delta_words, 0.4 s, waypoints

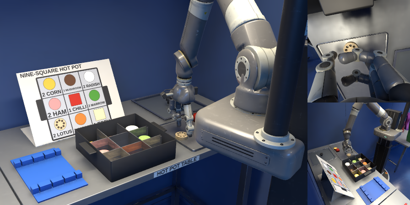R 132 662 1386, -1 100 3, -40 -4 92, 69, tips 0 -79 181, 30 -26 120, 0 13 188, -30 -26 120. Base. Camera 725, 1 38 92, 100 -3 0

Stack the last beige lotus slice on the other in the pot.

R left 6 down 23 near 4 tipaway 0 close 4t500505501i500500500m500500500r500500500
